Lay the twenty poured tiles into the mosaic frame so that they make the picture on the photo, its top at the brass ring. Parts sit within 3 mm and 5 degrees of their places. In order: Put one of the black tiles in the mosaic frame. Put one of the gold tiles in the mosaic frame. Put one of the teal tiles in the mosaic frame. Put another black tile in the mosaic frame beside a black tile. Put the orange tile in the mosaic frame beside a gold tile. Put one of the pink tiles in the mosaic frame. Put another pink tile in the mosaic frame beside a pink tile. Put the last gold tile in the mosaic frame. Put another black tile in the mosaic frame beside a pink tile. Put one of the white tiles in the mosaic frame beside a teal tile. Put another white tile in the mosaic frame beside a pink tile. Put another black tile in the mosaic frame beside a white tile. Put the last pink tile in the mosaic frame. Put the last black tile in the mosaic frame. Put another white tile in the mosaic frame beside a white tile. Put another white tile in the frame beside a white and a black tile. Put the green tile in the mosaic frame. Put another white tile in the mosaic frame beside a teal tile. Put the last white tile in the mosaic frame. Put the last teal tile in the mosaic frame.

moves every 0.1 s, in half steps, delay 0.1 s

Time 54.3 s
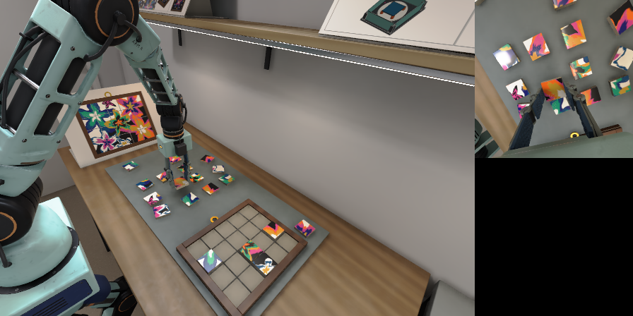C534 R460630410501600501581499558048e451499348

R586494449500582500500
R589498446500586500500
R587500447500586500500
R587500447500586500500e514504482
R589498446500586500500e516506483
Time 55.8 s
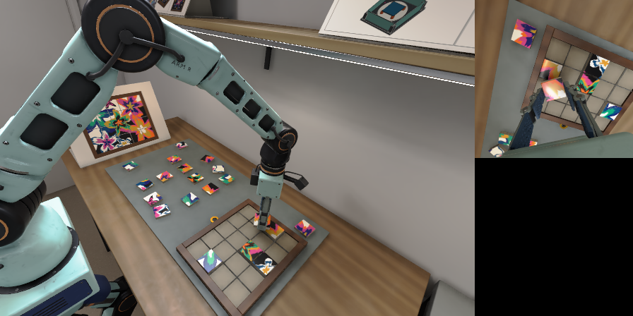C534 R532629366500600500475500403048e465506338

R575508456500572498500
R559512464500558498500e532534496
R537512476500538498500
R520510489500518498500
R505506497
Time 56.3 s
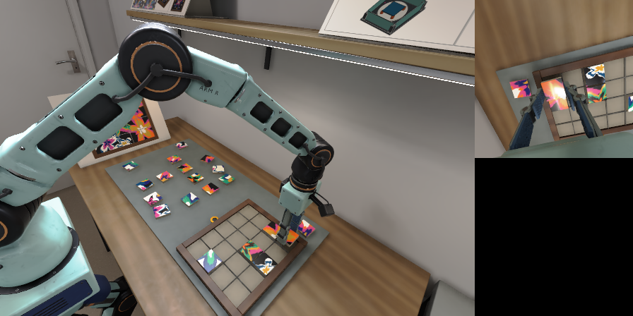C534 R547632356500600500429500430048e474516338

R502504500
R500504500500500500500
hold
hold
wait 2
R500506500
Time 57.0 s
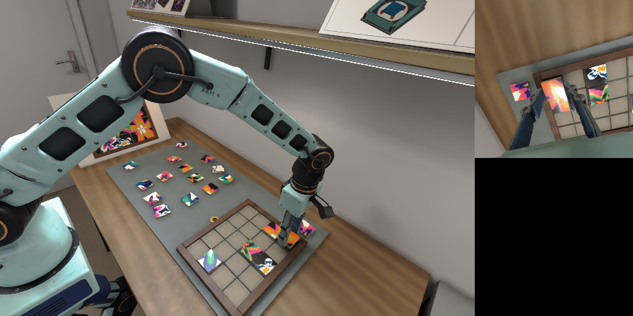C534 R548633356500600500428500430048e475517338

R500512498
R500516498
R500514498
R500510500
R500506500
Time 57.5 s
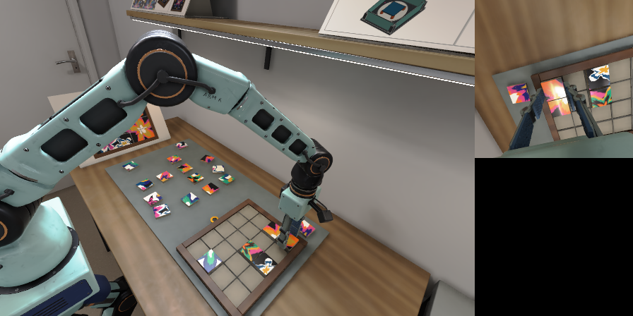C534 R548636356500600500428500430048e475518339

hold
hold
R500502500500500500514
R500502502500500500510
hold
